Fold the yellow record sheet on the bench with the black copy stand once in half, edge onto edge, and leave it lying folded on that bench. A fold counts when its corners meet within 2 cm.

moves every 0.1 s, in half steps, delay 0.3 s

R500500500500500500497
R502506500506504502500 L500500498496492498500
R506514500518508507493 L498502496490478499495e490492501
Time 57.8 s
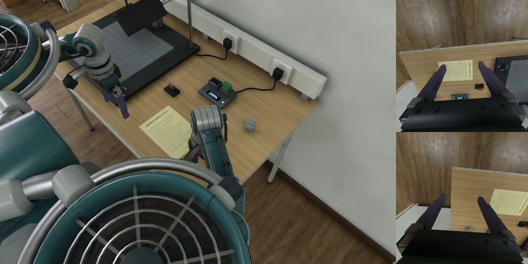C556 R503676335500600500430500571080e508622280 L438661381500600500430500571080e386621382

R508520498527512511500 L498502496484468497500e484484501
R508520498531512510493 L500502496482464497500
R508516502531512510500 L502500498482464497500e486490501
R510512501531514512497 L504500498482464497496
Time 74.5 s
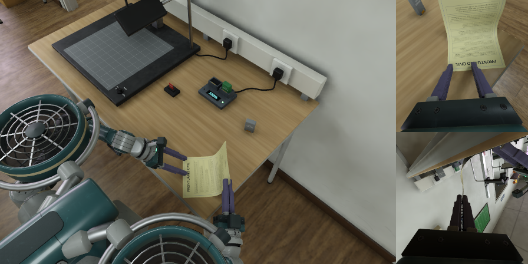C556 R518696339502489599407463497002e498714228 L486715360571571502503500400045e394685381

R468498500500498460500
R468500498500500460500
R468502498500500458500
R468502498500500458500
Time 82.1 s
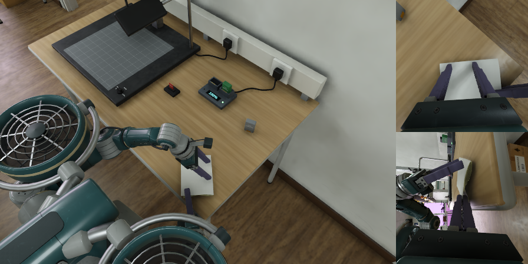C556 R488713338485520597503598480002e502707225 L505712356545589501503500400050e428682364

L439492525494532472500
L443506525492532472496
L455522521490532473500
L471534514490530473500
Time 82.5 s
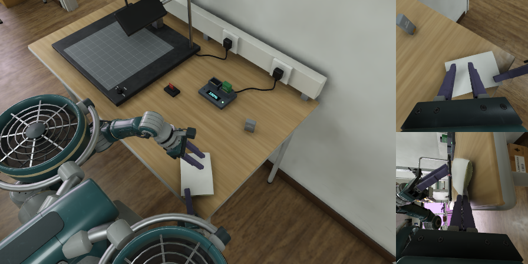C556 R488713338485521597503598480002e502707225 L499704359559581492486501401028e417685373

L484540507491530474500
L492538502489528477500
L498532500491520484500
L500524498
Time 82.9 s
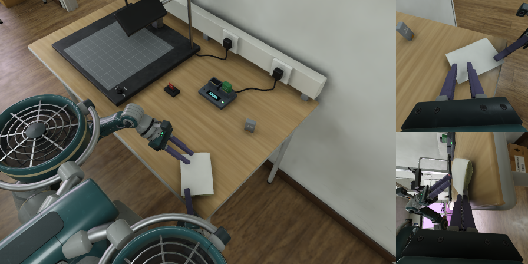C556 R488713338485521597503598480002e502707225 L490707363570567475466500406024e401695378

L500516498
L500512500
hold
hold
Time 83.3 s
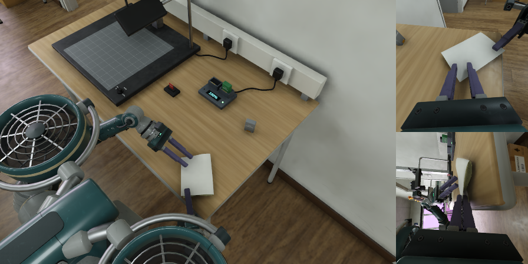C556 R488713338485521597503598480002e502707225 L489713363572558462454500411024e396702376

L498502500500500500500
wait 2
R500498498
R500492498498500500510
R498490500498500500507
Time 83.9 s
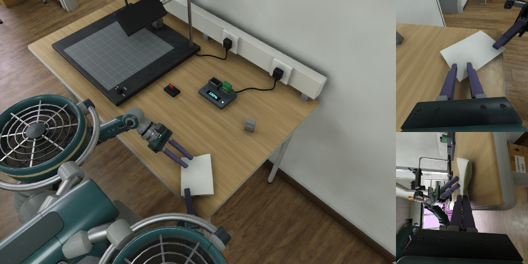C556 R488713338485520597503598480002e502707225 L489714363573557462453500412024e396703376

R498494500500500500500
hold
R500500496
R503500488
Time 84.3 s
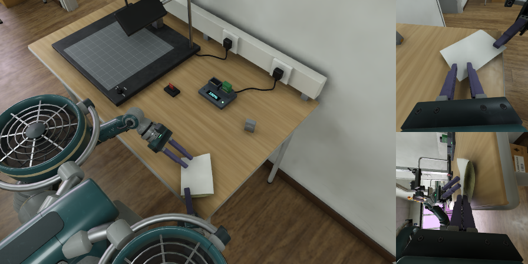C556 R487712338485522596503598479006e503706225 L489714363573557462453500412024e396703376

R505500478
R506500464
R509492455500500498500
R522462463497502484500
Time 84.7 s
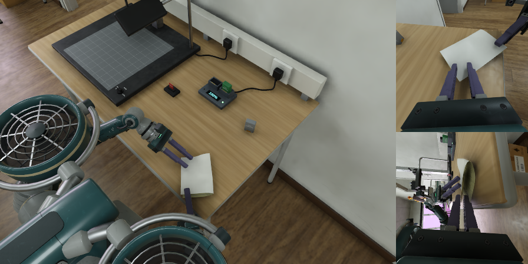C556 R488712337485521597503598479007e502705224 L489714364573557462453500411024e396703376

R539432476496502470500
R548428493494504462500
R550446503494504460500
R549464515494504460500
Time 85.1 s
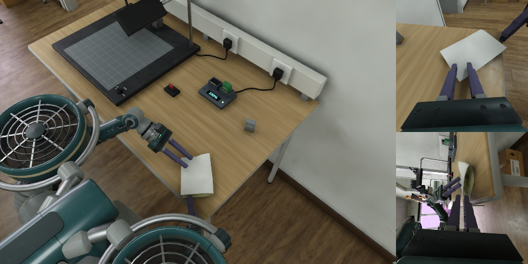C556 R491707329487523596509597478007e503694217 L489714363573557462454500411024e396703376

R551474523496504458506
R552482531496504458500
R552488539494504458517
R551492547494504460500
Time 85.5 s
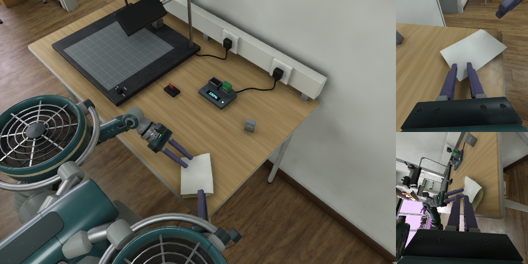C556 R501697331496530595534590473007e505687217 L489714364573557462454500411024e396703376

R551496553494504460528
R549502557494504460500
R548504561494506458524
R548506565496506458500
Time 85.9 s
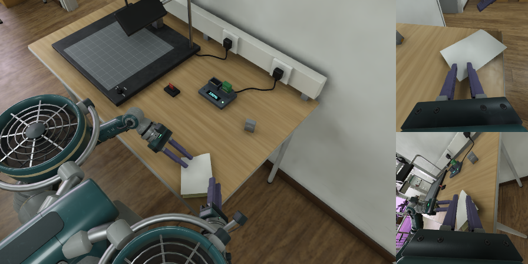C556 R511695339507533594557576469023e509694228 L489714364573557462454500411024e396703376

R546508569496504458517
R546510573494504460500
R544512576494504460509
R542512578496506460500
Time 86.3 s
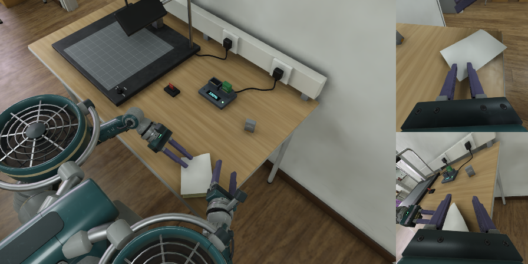C556 R520696351519533593574557465056e512698243 L489714364573557462454500411024e396703376

R540514578496506458500
R539514580496504458500
R537514582496504458500
R537514580496504460500
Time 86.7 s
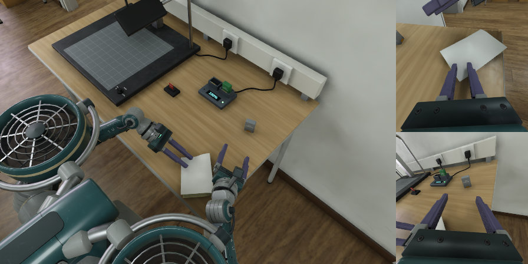C556 R528698366529530591586534461069e512700258 L489714364573557462454500411024e396703376

R532514572496504462500
R521510547497504474500
hold
R500502502
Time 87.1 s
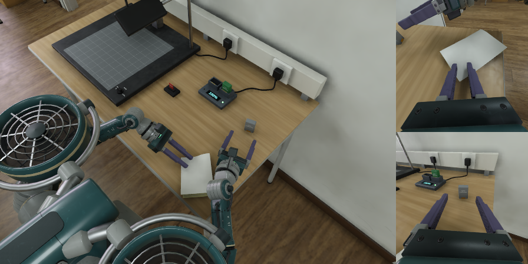C556 R536700382539524589590508458069e508699273 L489714364573557462454500411024e396703376

R500502498500500500500
R500502500
hold
R509506514502500500492
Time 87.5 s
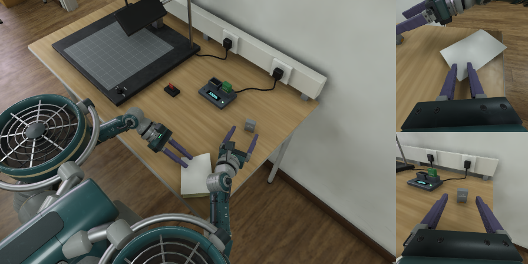C556 R537701386542522588590500457069e505698279 L489714364573557462454500411024e396703376

R522516539
R529524556502498500484
R527526557
R513532547498496502487
R506524534
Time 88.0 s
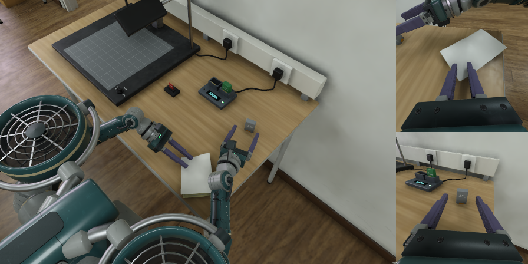C556 R539702389542521588590500457069e504697282 L489714364573557462454500411024e396703376

R513500517502502498500
R516488503
R510492499
R502500500500502500500e492496506 Le502504500
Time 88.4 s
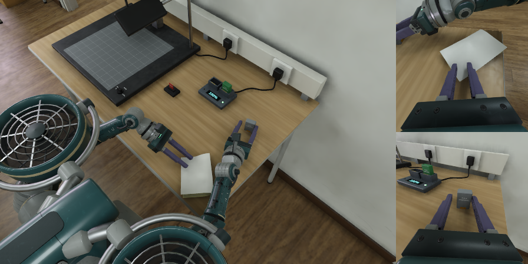C556 R542708399540522589591501459048e495690295 L489714364573557462454500411024e396703376

R500500500500502500484e492496506 L500502498
Re494492506
R500506498
hold
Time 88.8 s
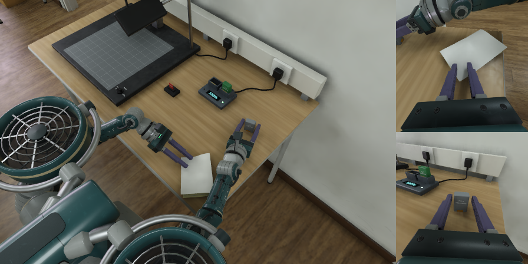C556 R545707399542520589591500457048e493689297 L489714364573557462454500411024e396704376

hold
hold
hold
hold
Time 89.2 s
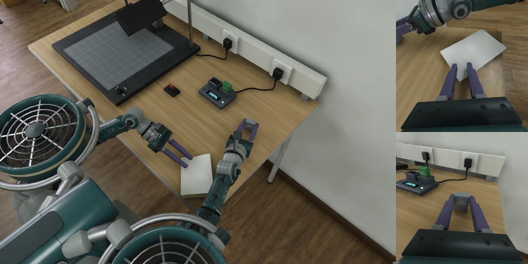C556 R544706399542520588590500457035e492688298 L489714363573557462453500411024e396703376

R498488498498498500500
R494474498
R486454493
R479442487
R475440481
R473452482
R479474487
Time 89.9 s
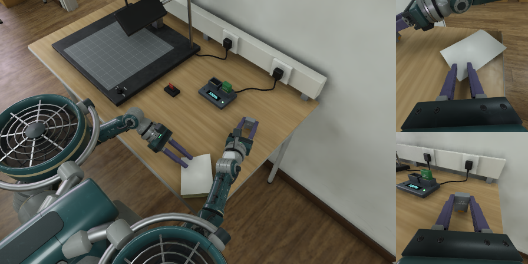C556 R543702399541522589591500458035e496687295 L489714363573557462453500411024e396703376

hold
hold
R500500500
hold
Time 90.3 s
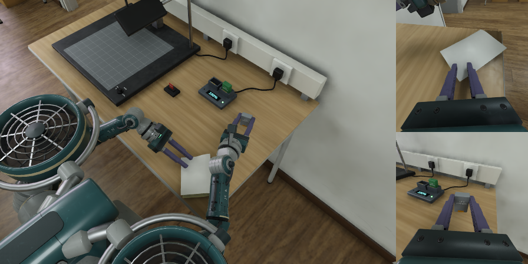C556 R539693396542521588591500458035e502688289 L489714363573557462453500411024e396703376

L504502506500496500500
L513504517500490500500
L522504529500484502500
L526502535502480502500
L530502538502476502500
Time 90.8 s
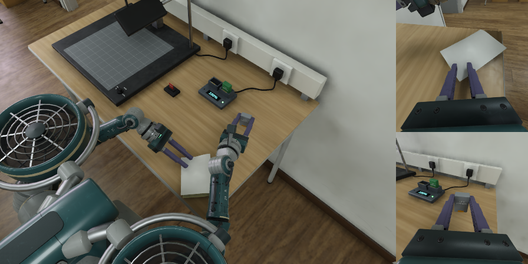C556 R538693395541521589591500458035e502688288 L489714364573557462454500411024e396703376

L532502540500474500500
L537502544500472500500
L539502546500472500500
L541502546502470500500
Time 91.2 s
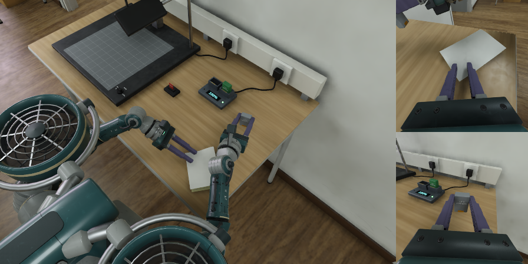C556 R538693395541521589591500458035e502688288 L494714370576558471465500406024e398702376

L541502548500470500500
L543502548500470500500
L545502548500470500500
L547502545502470502500
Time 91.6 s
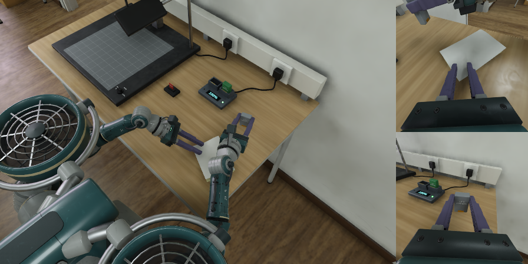C556 R538693395541521589591500458035e502688288 L501714378581557485482500402024e402701375

L547502545502470502500
L545502546500470500500
L545502546500472500500
L544502542502474500500
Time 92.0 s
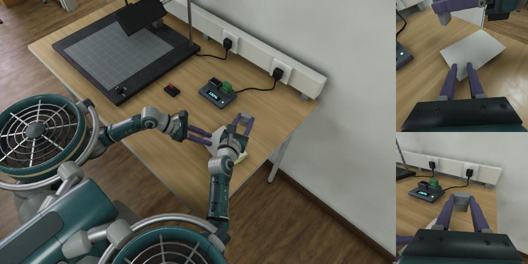C556 R538693395541521589591500458035e502688288 L509714387582557501501500400024e410699373

L542504540502474500500
L540502538500476500500
L536502534500478500500
L527502524502482500500
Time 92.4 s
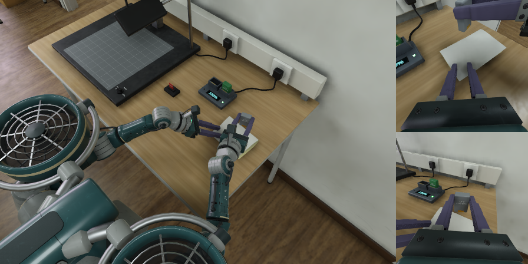C556 R538693395541521589591500458035e502688288 L518714395580558516519500402024e419694369

L515502513
hold
hold
hold
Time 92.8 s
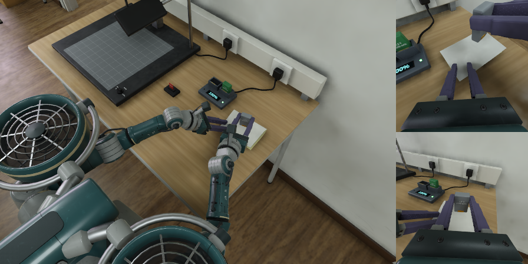C556 R538693395541521589591500458035e502688288 L525714402578557527532500405024e428688363

hold
R496522502
R492542504500502502500
R492554504
R496548502
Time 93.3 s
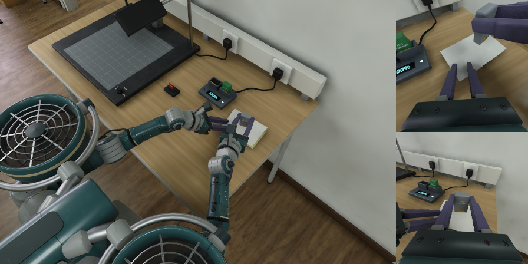C556 R538693395541521589591500458035e502688288 L525714402577557528534501406024e429688362

R500540500
R500530498
R498520500
R498514500
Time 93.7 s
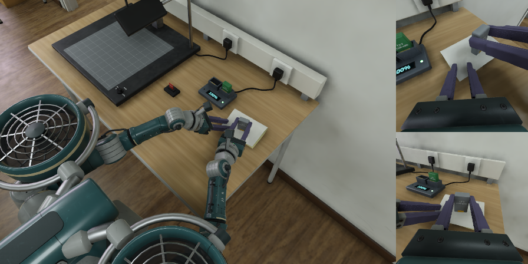C556 R537701396542521588590501457035e500693289 L525714402577557528534501406024e429688362

hold
hold
hold
L500500500
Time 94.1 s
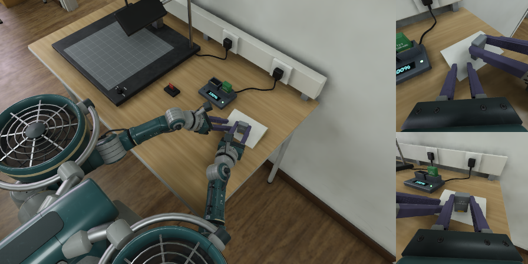C556 R537706396542521588590501457035e499695289 L526714402577557528534501406024e429688362

L498496500498500502500
L494486498
L488470497500500500511
L468452496
L444440495500500500526
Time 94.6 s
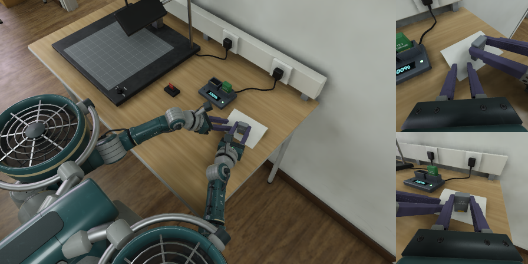C556 R537706396542521588590501457035e499695289 L525714402577557528534500406024e429687362

L422434494
L412432495500500500534
L418442497
L432456500
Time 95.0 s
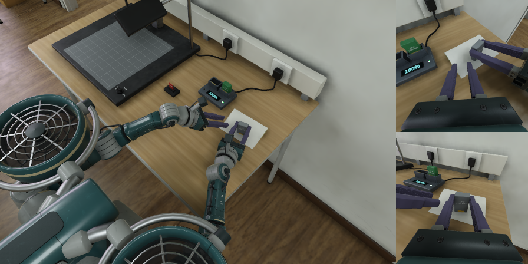C556 R537706396542521588590500457035e499695289 L520706401577557528534500406026e423688368

L460474500
hold
L498496500
hold
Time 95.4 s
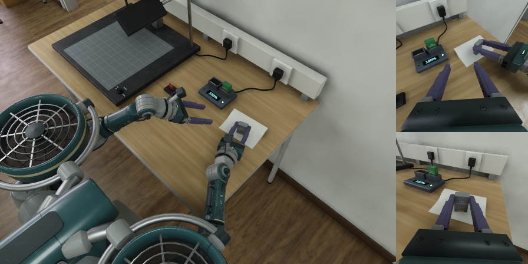C556 R537706396542521588590501457035e499695289 L504695401577557529535501406061e410688376

L500500500
R500502500
hold
R500502500500500500515
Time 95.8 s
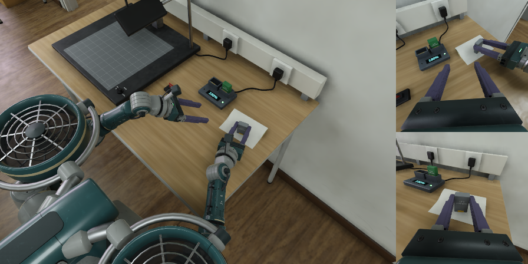C556 R537706396542521588590500457035e499695289 L502693401577557528534501406060e409688376

R500502500
hold
hold
hold
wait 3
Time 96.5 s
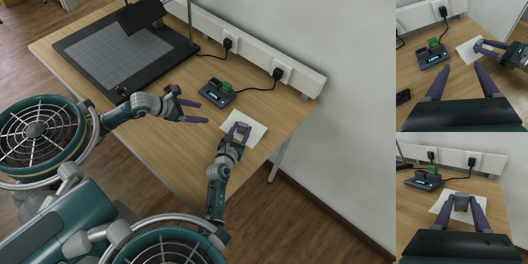C556 R537707396542521588590500457043e499695289 L502694401577557528534500406060e409688376

R498498494500500500510
R491492482
R484484463500500500509
R475474441
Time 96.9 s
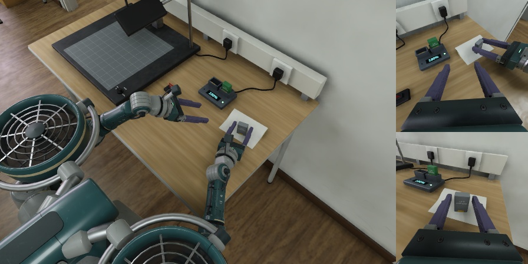C556 R537707396542521588590500457054e499695289 L502694401577557528534500406060e409688376

R466460424500500500506
R459448416
R461442420
R466446432
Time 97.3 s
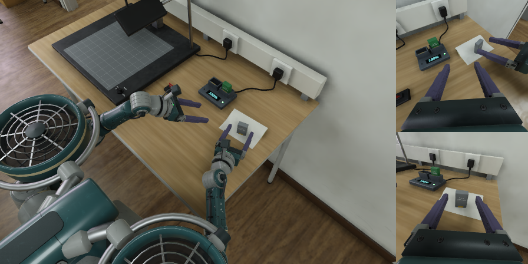C556 R533703388542521588590500457072e503698282 L502693401577557528534500406060e409688376

R477460451
R489478477
R498492494500500500503
hold
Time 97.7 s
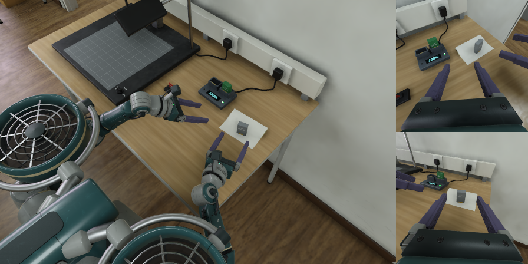C556 R526692373542521588590500457074e510697269 L502694401577557528534500406060e409688376

hold
hold
hold
hold
